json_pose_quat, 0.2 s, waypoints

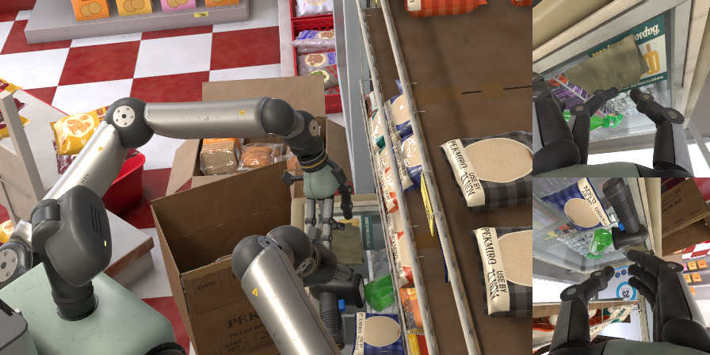R 416 -221 1007, 57 23 -79, -38 92 0, 19, tips 0 -19 145, 23 17 147, 0 18 147, -23 17 147. L 647 -52 881, 13 -30 -95, 97 25 6, 15, tips 0 22 145, 23 -102 130, 0 -12 147, -23 -104 128. Camera -379 -1018 2109, 52 60 -61, 69 -71 -11
{"right": {"position": [0.416, -0.221, 1.007], "rotation": [0.321, -0.183, 0.927, 0.062], "gripper": 0.019, "thumb": [0.000, -0.019, 0.145], "index": [0.023, 0.017, 0.147], "middle": [0.000, 0.018, 0.147], "ring": [-0.023, 0.017, 0.147]}, "left": {"position": [0.647, -0.052, 0.881], "rotation": [0.146, 0.608, 0.777, -0.077], "gripper": 0.015, "thumb": [0.000, 0.022, 0.145], "index": [0.023, -0.102, 0.130], "middle": [0.000, -0.012, 0.147], "ring": [-0.023, -0.104, 0.128]}}

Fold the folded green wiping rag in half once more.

{"right": {"rotation": [0.321, -0.184, 0.927, 0.062], "thumb": [0.000, -0.020, 0.145]}, "left": {"position": [0.651, -0.046, 0.880], "rotation": [0.153, 0.659, 0.730, -0.094], "thumb": [0.000, 0.021, 0.145], "index": [0.023, -0.105, 0.127]}}
